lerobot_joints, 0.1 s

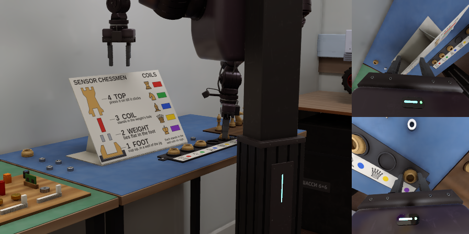R joints 79 40 -121 115 -52 -24 98, 331 -131 22, 4 8 -100, 87 -49 0, 38. L joints 128 47 -125 110 -76 21 114, 461 237 294, 0 0 -100, -56 -83 0, 50. Torso joints 811. Base. Camera -1252 906 429, 87 -46 -18, -46 -89 0
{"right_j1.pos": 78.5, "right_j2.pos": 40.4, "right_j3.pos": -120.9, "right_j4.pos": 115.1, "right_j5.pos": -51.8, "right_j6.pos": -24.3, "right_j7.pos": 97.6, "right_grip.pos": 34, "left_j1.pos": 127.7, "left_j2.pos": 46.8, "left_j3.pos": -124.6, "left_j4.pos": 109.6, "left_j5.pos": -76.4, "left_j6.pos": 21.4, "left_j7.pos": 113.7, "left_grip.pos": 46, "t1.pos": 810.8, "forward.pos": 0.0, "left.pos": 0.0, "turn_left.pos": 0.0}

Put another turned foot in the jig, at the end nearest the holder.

{"right_j1.pos": 78.5, "right_j2.pos": 40.4, "right_j3.pos": -120.9, "right_j4.pos": 115.1, "right_j5.pos": -51.7, "right_j6.pos": -24.3, "right_j7.pos": 97.5, "right_grip.pos": 45, "left_j1.pos": 127.8, "left_j2.pos": 46.8, "left_j3.pos": -124.6, "left_j4.pos": 109.6, "left_j5.pos": -76.4, "left_j6.pos": 21.4, "left_j7.pos": 113.7, "left_grip.pos": 46, "t1.pos": 810.7, "forward.pos": 0.0, "left.pos": 0.0, "turn_left.pos": 0.0}
